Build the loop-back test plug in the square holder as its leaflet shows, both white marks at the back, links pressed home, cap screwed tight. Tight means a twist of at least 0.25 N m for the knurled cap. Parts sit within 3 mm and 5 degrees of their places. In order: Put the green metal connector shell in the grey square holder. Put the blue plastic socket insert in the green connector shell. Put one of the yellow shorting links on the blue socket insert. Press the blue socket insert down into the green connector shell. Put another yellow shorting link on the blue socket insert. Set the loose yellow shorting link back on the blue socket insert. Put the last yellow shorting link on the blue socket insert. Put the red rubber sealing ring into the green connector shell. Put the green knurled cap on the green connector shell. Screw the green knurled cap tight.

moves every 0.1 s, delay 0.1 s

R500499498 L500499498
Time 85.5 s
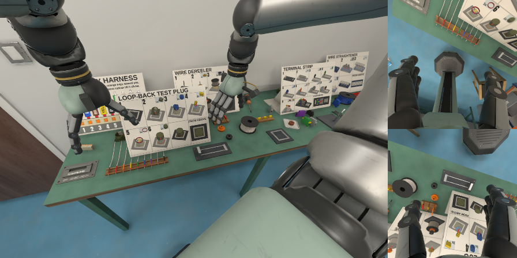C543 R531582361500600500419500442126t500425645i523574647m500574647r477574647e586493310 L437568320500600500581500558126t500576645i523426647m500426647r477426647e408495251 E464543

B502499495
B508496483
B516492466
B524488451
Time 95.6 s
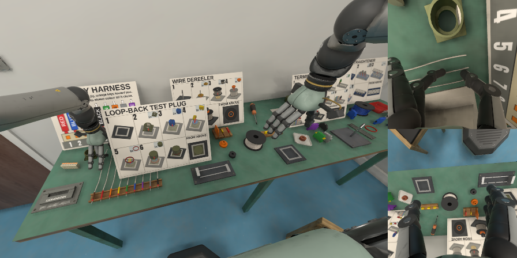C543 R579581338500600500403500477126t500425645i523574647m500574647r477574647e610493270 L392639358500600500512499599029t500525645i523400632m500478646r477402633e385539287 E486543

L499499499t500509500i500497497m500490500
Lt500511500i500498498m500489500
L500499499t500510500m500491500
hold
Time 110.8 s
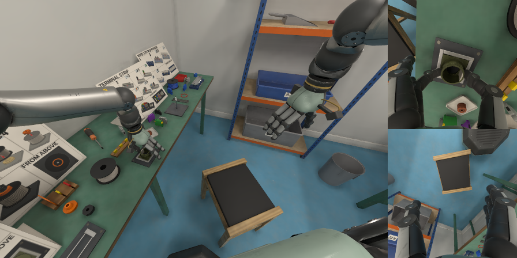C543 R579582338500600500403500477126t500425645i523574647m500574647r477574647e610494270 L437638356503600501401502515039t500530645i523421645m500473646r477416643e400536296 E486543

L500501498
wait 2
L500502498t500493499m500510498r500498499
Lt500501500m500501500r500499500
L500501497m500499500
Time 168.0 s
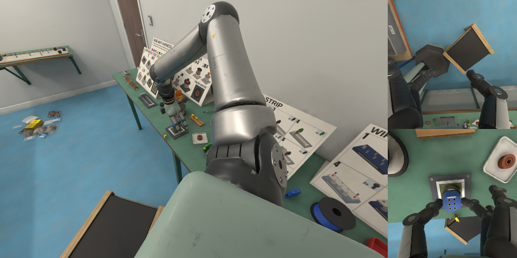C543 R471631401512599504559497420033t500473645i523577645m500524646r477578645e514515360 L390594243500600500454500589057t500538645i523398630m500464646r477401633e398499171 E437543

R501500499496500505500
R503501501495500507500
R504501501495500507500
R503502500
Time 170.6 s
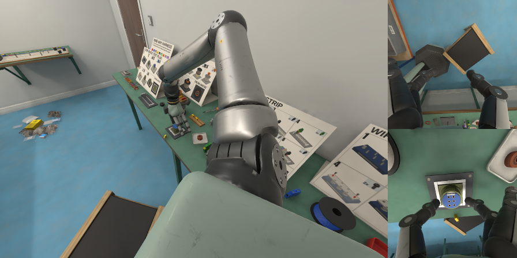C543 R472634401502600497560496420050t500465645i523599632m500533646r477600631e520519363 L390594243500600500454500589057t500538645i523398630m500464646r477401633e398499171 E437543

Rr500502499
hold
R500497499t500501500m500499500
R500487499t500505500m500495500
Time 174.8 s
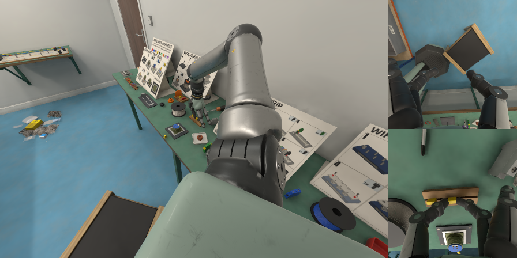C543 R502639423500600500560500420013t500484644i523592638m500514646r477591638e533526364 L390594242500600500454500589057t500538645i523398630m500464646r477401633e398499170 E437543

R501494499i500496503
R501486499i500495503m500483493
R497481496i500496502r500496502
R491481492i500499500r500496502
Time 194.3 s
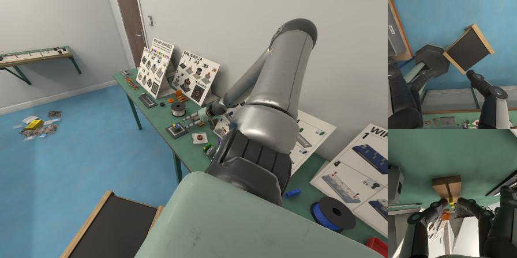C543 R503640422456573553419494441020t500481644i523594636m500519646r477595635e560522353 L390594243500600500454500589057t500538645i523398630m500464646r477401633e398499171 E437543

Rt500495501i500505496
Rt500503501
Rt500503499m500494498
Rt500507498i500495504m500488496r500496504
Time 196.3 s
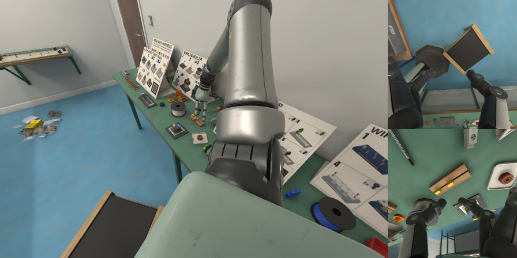C543 R502625422479598495517499402023t500479645i523603629m500519646r477601631e527509357 L390594242500600500454500589057t500538645i523398630m500464646r477401633e398499170 E437543

R500500499507471488500
R500501499506479492500e476498497
R500501499503489496500e491500499
Re498501500
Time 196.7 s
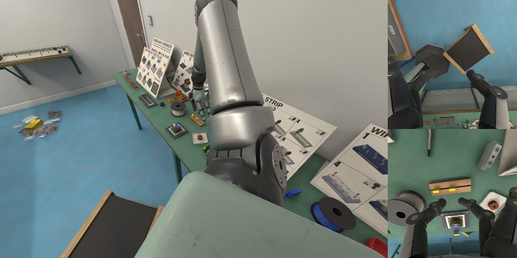C543 R502626422499600499558500419023t500479645i523603629m500519646r477601631e510507356 L390594243500600500454500589057t500538645i523398630m500464646r477401633e398499171 E437543

R501499499
hold
R501499499
R502507498e503505504
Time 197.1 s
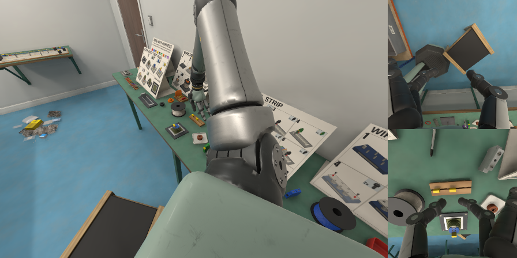C543 R502626422500600500560500420023t500479645i523603629m500519646r477601631e509507355 L390594243500600500454500589057t500538645i523398630m500464646r477401633e398499170 E437543

R503515497e506510507
R503520497e504513508
R502520498e501514508
R500517499
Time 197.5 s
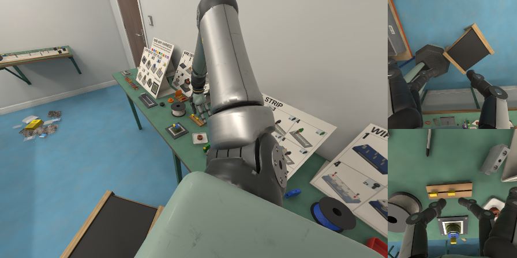C543 R503632422500600499560500420023t500479645i523603629m500519646r477601631e511510358 L390594243500600500454500589057t500538645i523398630m500464646r477401633e398499170 E437543

R500513499
R501509498
R501504499
R500501499
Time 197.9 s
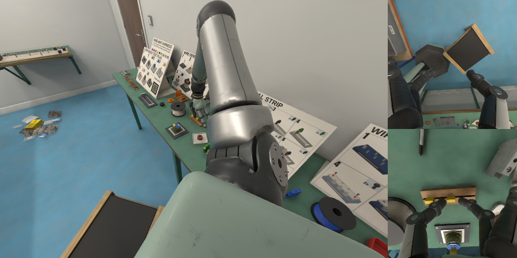C543 R503639422500600499560500420023t500479645i523603629m500519646r477601631e511514360 L390594242500600500454500589057t500538645i523398630m500464646r477401633e398499170 E437543

hold
hold
Rt500501500m500499500r500502498
Rt500504500m500496500
hold
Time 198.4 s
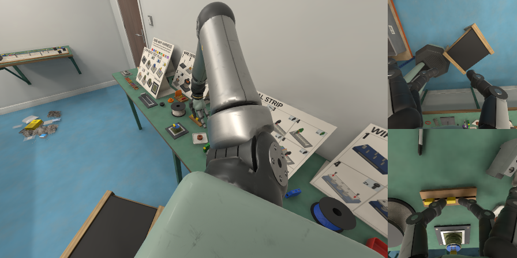C543 R503639422500600500560500420022t500479645i523603629m500519646r477601631e511515360 L390594243500600500454500589057t500538645i523398630m500464646r477401633e398499170 E437543

Rt500504500m500496500r500502498
Rt500504500m500496500
Rt500500501m500499500
Rt500503499i500498502m500494498r500501499
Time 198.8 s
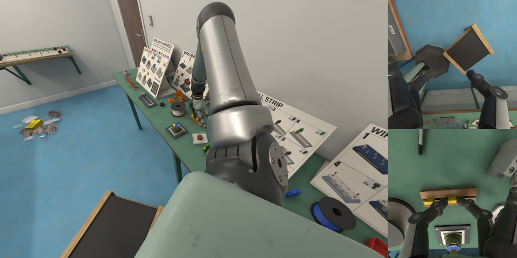C543 R503639422500600500560500420016t500482645i523603629m500516647r477600631e511515360 L390594243500600500454500589057t500538645i523398630m500464646r477401633e398499170 E437543

Rt500507497i500494505m500488495r500498501
Rt500510495m500484493r500495504
Rt500510496i500494505m500486494r500494505
Rt500510496i500494505m500485494r500495503
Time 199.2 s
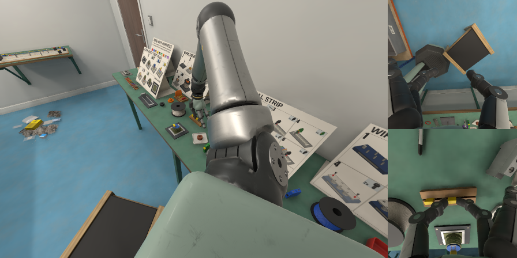C543 R503639422500600500560500420013t500483644i523598633m500514646r477594636e511515360 L390594243500600500454500589057t500538645i523398630m500464646r477401633e398499170 E437543

Ri500494505r500497502
Ri500493505r500497502
R501497499r500494503
R500490499
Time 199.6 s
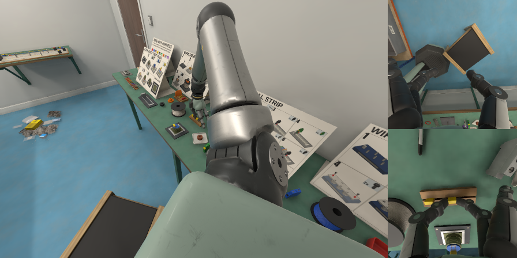C543 R503639422500600500560500420013t500484644i523591639m500514646r477590639e511515360 L390594243500600500454500589057t500538645i523398630m500464646r477401633e398499170 E437543

R499483499i500497502
R495481495i500497502r500495503
R489483490r500494503e498488493
R481485484500500499500e501488493
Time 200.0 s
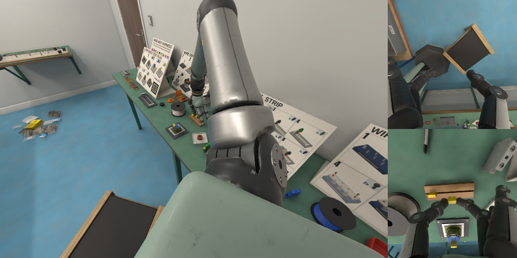C543 R501633421500600500560500420013t500484644i523587641m500514646r477583643e511511358 L390594242500600500454500589057t500538645i523398630m500464646r477401633e398499170 E437543

R473485479e503488493
R466485475499500500500e504490494
R464485474e505493496
R463486474499500499500e504496498
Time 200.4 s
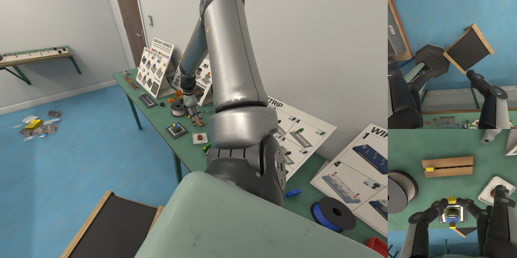C543 R488627412500600499560499420013t500484644i523586642m500514646r477579645e513505355 L390594243500600500454500589057t500538645i523398630m500464646r477401633e398499171 E437543

R466489475e501500500
R472494478e500504502
R479499484e499507504
R488507491499500500500e500511508
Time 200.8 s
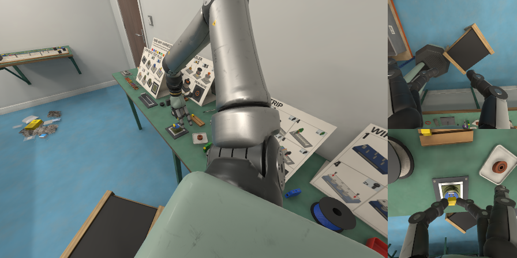C543 R475623403501600499560498420013t500484644i523586642m500514646r477579645e515504354 L390594243500600500454500589057t500538645i523398630m500464646r477401633e398498171 E437543

R496513496e499513509
R500511499
R501504500
hold
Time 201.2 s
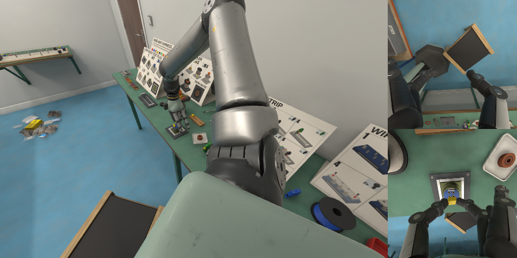C543 R472628401501600498560497420013t500484644i523586642m500514646r477579645e515508357 L390594243500600500454500589057t500538645i523398630m500464646r477401633e398499170 E437543

hold
hold
hold
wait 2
R498500497501501500500
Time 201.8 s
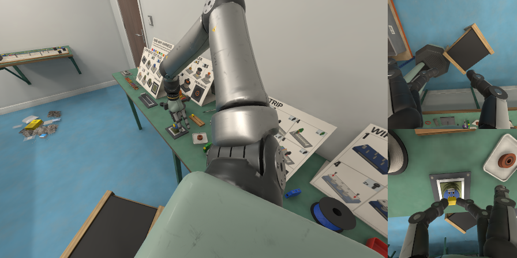C543 R473628402501600498560497420013t500484644i523586642m500514646r477579645e515508357 L390594243500600500454500589057t500538645i523398630m500464646r477401633e398499171 E437543

R497502496501502501500
R498502497
R499502499
R500502499
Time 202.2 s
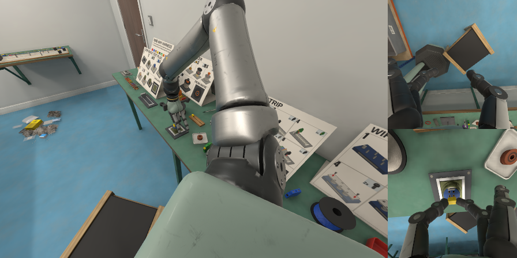C543 R472629401500600498559498419013t500484644i523586642m500514646r477579645e515509357 L390594243500600500454500589057t500538645i523398630m500464646r477401633e398499171 E437543

R500502498
R500502498
R501503498
hold
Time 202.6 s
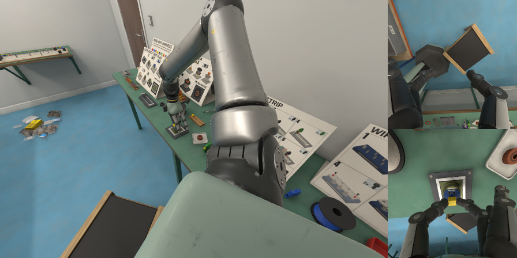C543 R471631401500600498559498419013t500484644i523586642m500514646r477579645e515510358 L390594243500600500454500589057t500538645i523398630m500464646r477401633e398499171 E437543

hold
hold
R500501499t500514494i500501499m500478490
R500504499t500516494m500476489r500499500
R500505499i500500499
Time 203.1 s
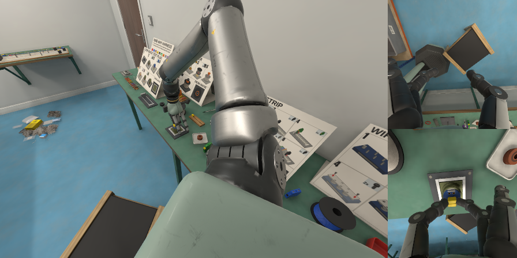C543 R471632401500600498559498419013t500484644i523586642m500514646r477579645e515510358 L390594243500600500454500589057t500538645i523398630m500464646r477401633e398499171 E437543

R500504500i500497501
Ri500496502
Ri500494503
Ri500494503
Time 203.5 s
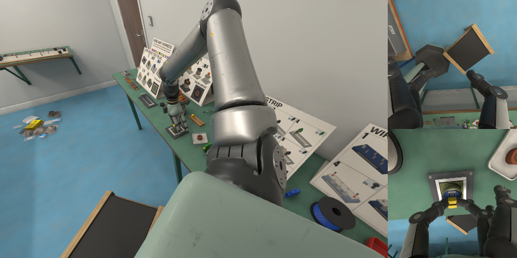C543 R471633401500600499559499419012t500484644i523584642m500514646r477578645e514511359 L390594243500600500454500589057t500538645i523398630m500464646r477401633e398499171 E437543

hold
Rt500511495i500498501m500481492
R501502499t500504499i500501499m500493498
R501500499t500499500i500503499m500500501
Rm500501500
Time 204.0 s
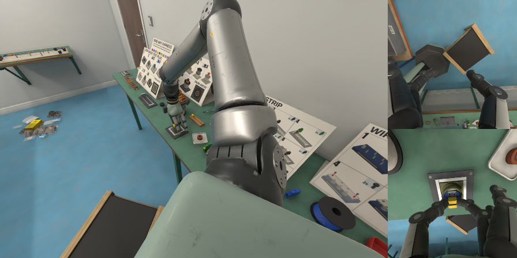C543 R471633401500600498559499419013t500484644i523579645m500514646r477578645e514511359 L390594243500600500454500589057t500538645i523398630m500464646r477401633e398499171 E437543

R501500498t500499500
Rt500499500m500500499
Rt500497500m500502500
R500498499t500496500m500504500
R500496499t500496500
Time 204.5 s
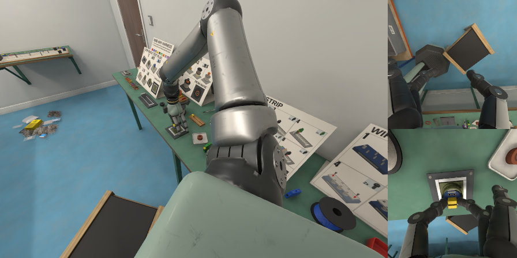C543 R471633401500600498559498419017t500482644i523582644m500517646r477578645e514511359 L390594243500600500454500589057t500538645i523398630m500464646r477401633e398499171 E437543

R500489499i500505497r500507497
R501482499i500511493r500513493
R505482504i500516489m500501500r500514492
R509487510r500513491
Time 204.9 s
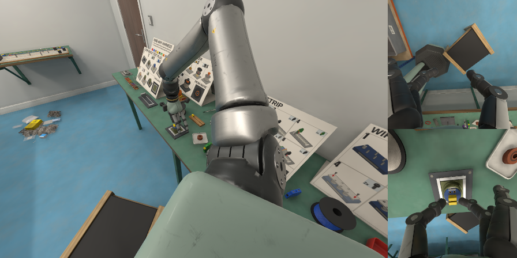C543 R471629401500600498559499419024t500478644i523586641m500520646r477583642e515509357 L390594243500600500454500589057t500538645i523398630m500464646r477401633e398499170 E437543

R517492519t500499500i500511492r500511492
R525496528r500508494
R529499533501499500500i500504497
R530500535r500504497
